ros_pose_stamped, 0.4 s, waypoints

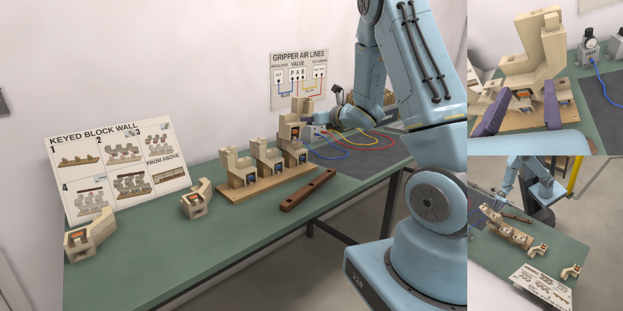R 49 -528 235, 38 -91 -19, -93 -37 -6, 50. Camera 479 292 455, -13 -92 -37, -98 17 -8
pose: {position: {x: 0.0490, y: -0.5279, z: 0.2349}, orientation: {x: 0.628, y: -0.446, z: 0.541, w: 0.339}}
gripper: {position: 0.0503}

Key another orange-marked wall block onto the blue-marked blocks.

pose: {position: {x: 0.1761, y: -0.4781, z: 0.1899}, orientation: {x: 0.706, y: -0.519, z: 0.433, w: 0.211}}
